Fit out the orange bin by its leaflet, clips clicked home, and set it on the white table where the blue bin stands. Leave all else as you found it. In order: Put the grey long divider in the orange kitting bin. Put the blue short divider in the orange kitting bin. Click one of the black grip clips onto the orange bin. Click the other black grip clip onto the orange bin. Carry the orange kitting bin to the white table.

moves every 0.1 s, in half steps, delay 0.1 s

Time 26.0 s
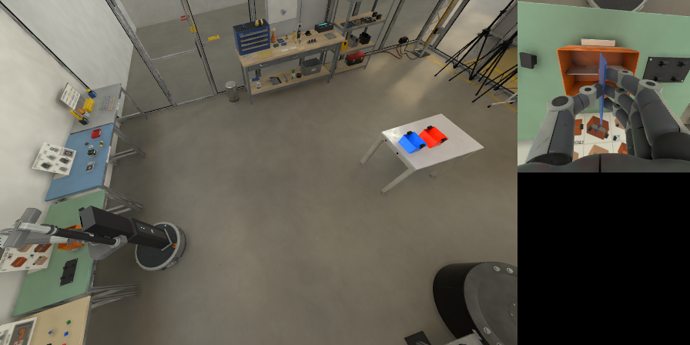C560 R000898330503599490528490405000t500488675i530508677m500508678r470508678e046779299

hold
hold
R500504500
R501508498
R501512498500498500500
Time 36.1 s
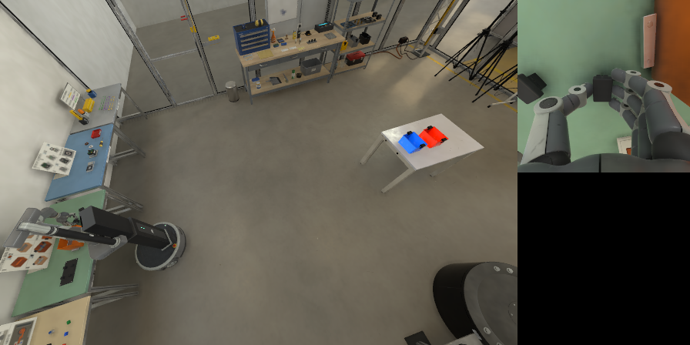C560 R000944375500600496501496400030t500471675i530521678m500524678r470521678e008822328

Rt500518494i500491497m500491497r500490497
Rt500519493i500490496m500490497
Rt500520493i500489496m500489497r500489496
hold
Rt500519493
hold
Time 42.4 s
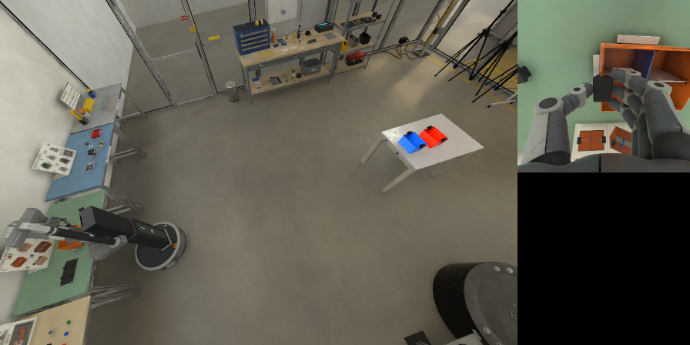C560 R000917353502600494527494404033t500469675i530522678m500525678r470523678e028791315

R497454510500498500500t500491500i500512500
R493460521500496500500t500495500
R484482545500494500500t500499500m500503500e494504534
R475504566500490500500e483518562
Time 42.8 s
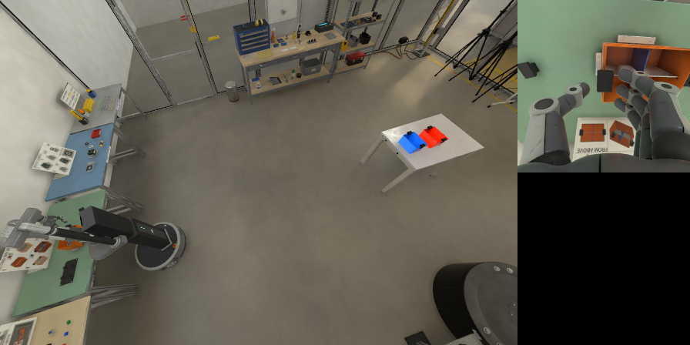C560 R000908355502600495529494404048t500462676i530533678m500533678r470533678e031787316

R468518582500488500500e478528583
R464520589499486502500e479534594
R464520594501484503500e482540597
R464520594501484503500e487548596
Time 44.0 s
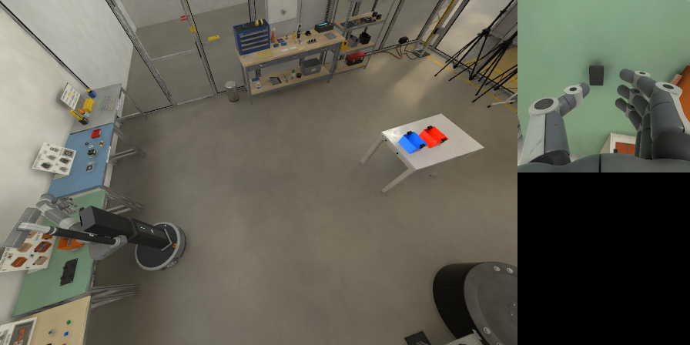C560 R000931407503600496552495414049t500463676i530535678m500535678r470534678e019825365

R497516501
R498504499
hold
hold
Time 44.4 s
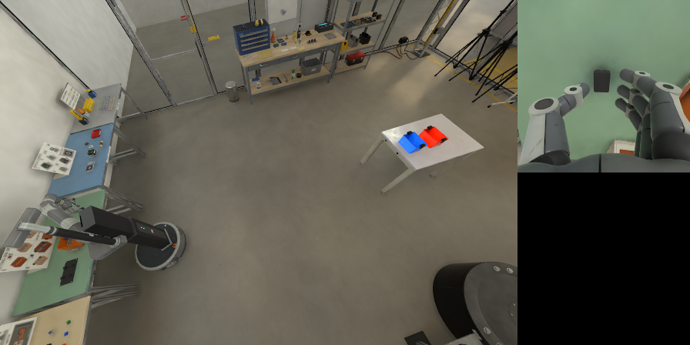C560 R000936409502600496552496414049t500463676i530535678m500535678r470534678e018829366

hold
R500518500500498500500t500504501i500495500m500495500r500496500
R499536502i500494500r500495500
R499540502t500505500m500495500r500495500
R499528502t500506500i500494500m500495500r500495500
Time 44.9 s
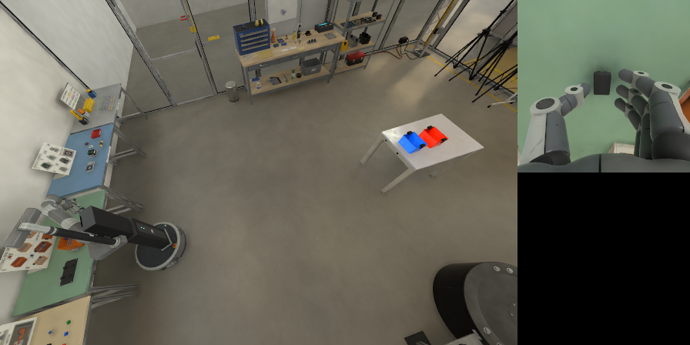C560 R000940409502600496552496415043t500465676i530532678m500532678r470532678e017832366

R502514501t500506500i500494500m500495500r500495500
R500504500t500506500i500494500m500495500r500495500
Rt500506500i500494500m500495500r500495500
Rt500501500i500494500m500499500r500495500
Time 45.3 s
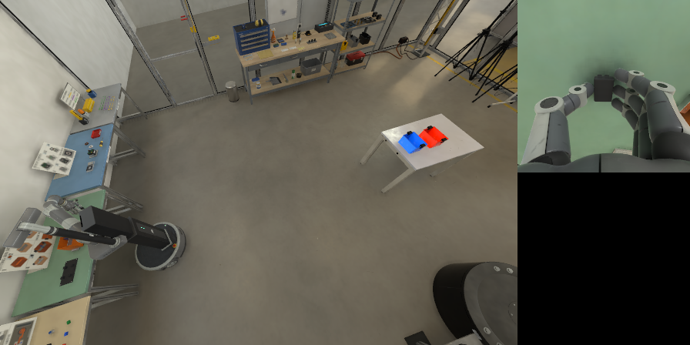C560 R000944409502600496552496415032t500471676i530524678m500526678r470526678e017835367

Ri500499500r500495500
Rt500503499i500498499m500498499r500499499
Rt500514495i500494497m500493498r500495498
Rt500525490i500487495m500487496r500490496
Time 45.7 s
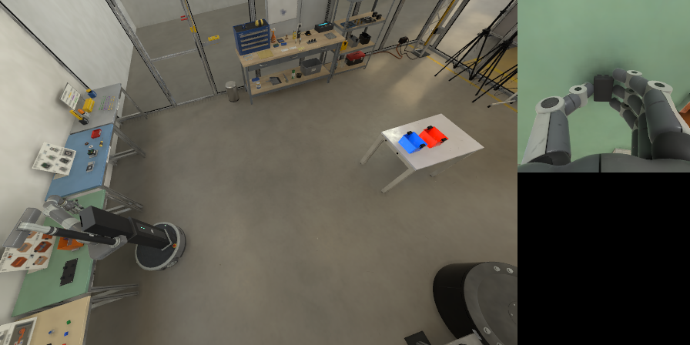C560 R000944409502600496552496415031t500471676i530523679m500525678r470523678e017835367

Rt500528489i500486495m500486496r500488496
Rt500526490m500485496r500487496
Ri500486495m500485495
Rt500526490i500485495m500484495
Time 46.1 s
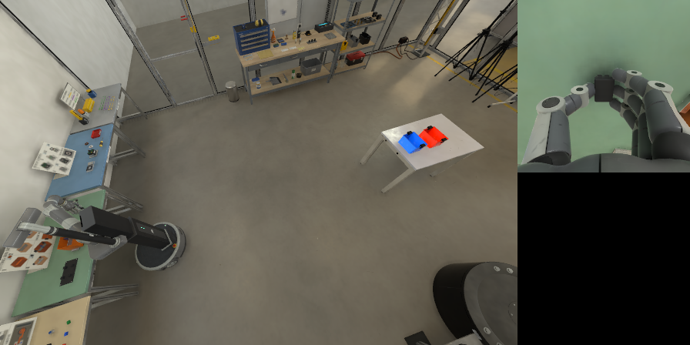C560 R000944409502600496552496415028t500474675i530522678m500525678r470523678e017835367

R500496500
R500478500
R500456500
R501430498e515460500
R503412497e520450502
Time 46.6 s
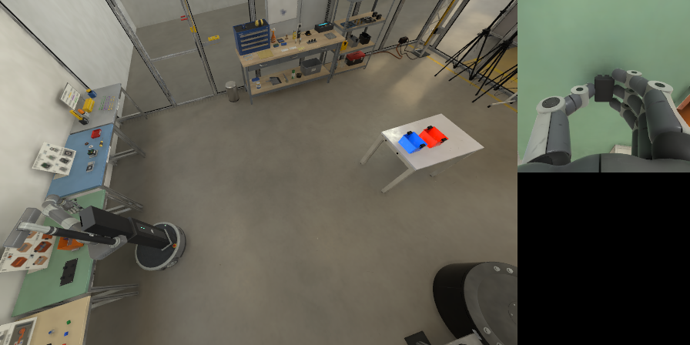C560 R000940409502600496552496415028t500474675i530522678m500525678r470523678e017831366

R504402493t500527489m500483495r500486495e522444496
R506400481t500528488i500484495m500482494r500485495e521438488
R511408464501502498500
R519418447501504498500
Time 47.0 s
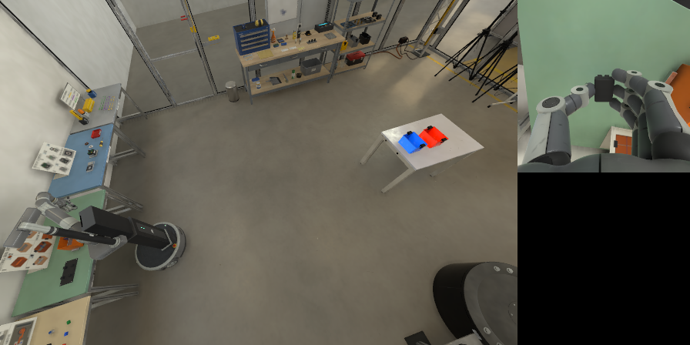C560 R000919407501600496552496415028t500474675i530522678m500525678r470523678e022818365

R526436429501506498500
R530454417499506497500
R531472407498508499500
R532486403498508499500
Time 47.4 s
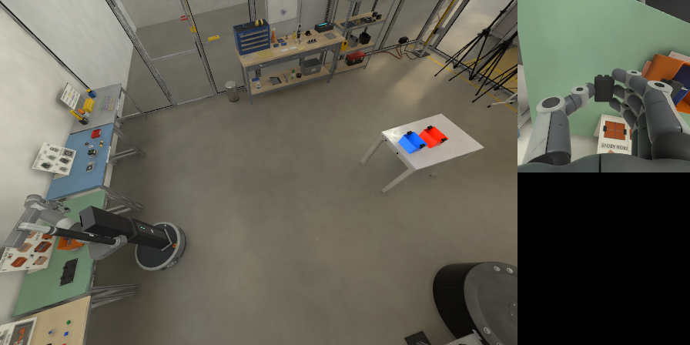C560 R000903389501600497548497412028t500474675i530522678m500525678r470522678e031796354

R534494404499508497500
R532498403501508498500
R533500401501508498500
R533500401498508499500
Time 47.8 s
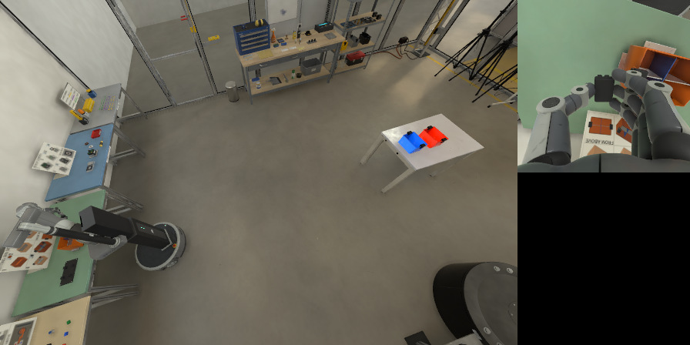C560 R000902368501600497542497409028t500474675i530522678m500525678r470522678e037786343

R532498403498506499500
R534498404499506497500
R534500404499508497500
R532500403500508500500
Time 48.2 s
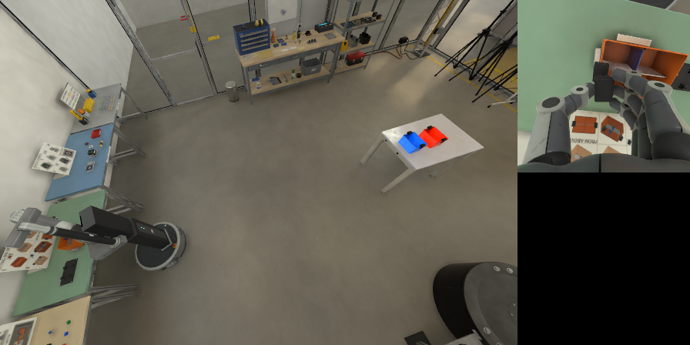C560 R000902346501600497537496407028t500474675i530522678m500525678r470522678e043779334

R532498403500508500500
R534500404498508499500
R534506404498506499500
R531514407500506500500
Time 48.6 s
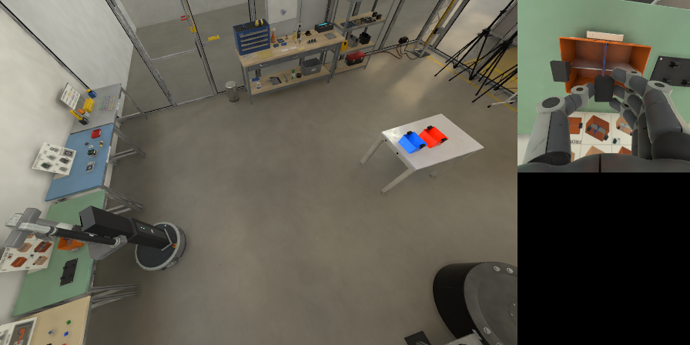C560 R000903324501600496531496405028t500474675i530522678m500525678r470522678e048774325

R528526417
R523534432
R517532453499500497500
R509522471
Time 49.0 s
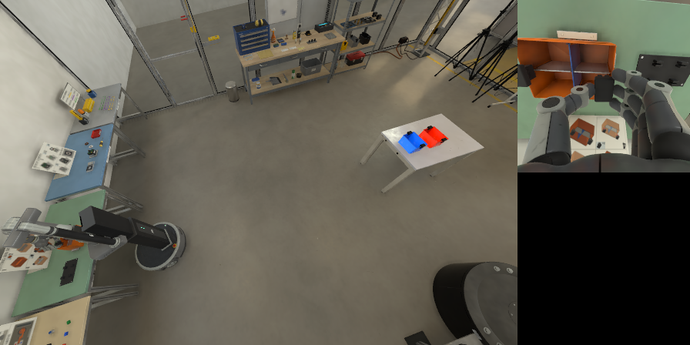C560 R000908308501600497529497404028t500474675i530522678m500525678r470522678e048774320

R504510487
hold
hold
hold
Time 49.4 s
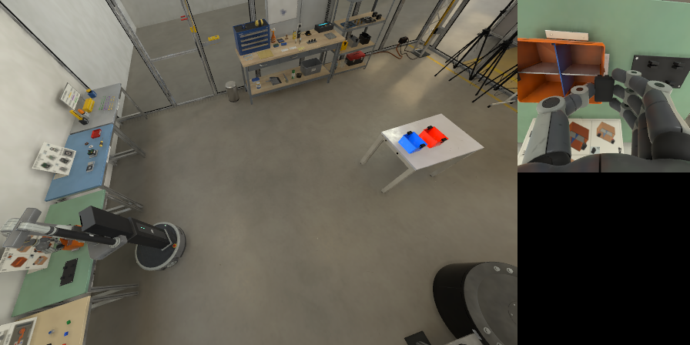C560 R000911304502600497529496404028t500474675i530522678m500525678r470522678e047775319

hold
R502502501498500499500
R499506502496500499500
R499510504496502499500
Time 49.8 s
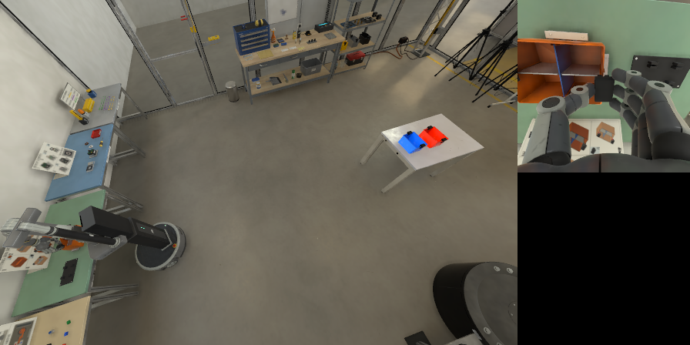C560 R000911304502600495529495404028t500474675i530522678m500525678r470522678e046776320

R499510502496502499500
R500510500
R500510500
R500510500
